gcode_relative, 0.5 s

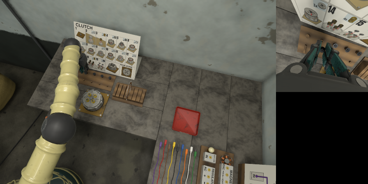R 945 -11 76, -1 0 -100, 20 -98 0, 15. Base. Camera 543 -580 1071, 37 17 -91, 41 -91 0

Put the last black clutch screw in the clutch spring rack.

G91 G1 X8.0 Y6.9 Z-23.4 A0.0 B0.0 C0.0 S0.0
